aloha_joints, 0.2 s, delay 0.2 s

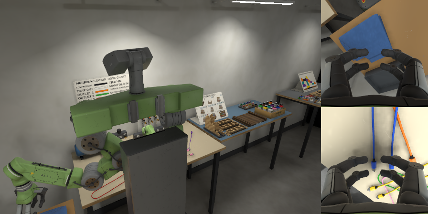R joints 3 -10 30 83 134 129 164, 445 -218 35, 0 0 -100, 83 -56 0, 25, tips 18 -20 131, 18 21 131, -18 20 131, -18 -21 131. L joints 72 -45 91 69 65 -154 -36, 180 500 201, 0 0 -100, -88 48 0, 25, tips 19 21 130, 18 -20 131, -18 -20 130, -18 21 131. Torso joints 840. Base. Camera -668 265 982, 81 -43 -39, -48 -88 -3
[1.252, -0.794, 1.596, 1.205, 1.132, -2.683, -0.620, 0.20, 0.019, 0.021, 0.130, 0.018, -0.020, 0.131, -0.018, -0.020, 0.130, -0.018, 0.021, 0.131, 0.060, -0.183, 0.524, 1.454, 2.332, 2.256, 2.859, 0.20, 0.018, -0.020, 0.131, 0.018, 0.021, 0.131, -0.018, 0.020, 0.131, -0.018, -0.021, 0.131, 0.840, 0.000, 0.000, 0.000]

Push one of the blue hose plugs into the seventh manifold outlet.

[1.252, -0.794, 1.596, 1.205, 1.132, -2.683, -0.620, 0.20, 0.019, 0.022, 0.130, 0.018, -0.020, 0.131, -0.018, -0.020, 0.131, -0.018, 0.021, 0.130, 0.054, -0.157, 0.436, 1.433, 2.424, 2.109, 2.938, 0.19, 0.018, -0.019, 0.131, 0.018, 0.019, 0.131, -0.018, 0.019, 0.131, -0.018, -0.019, 0.131, 0.840, 0.000, 0.000, 0.000]
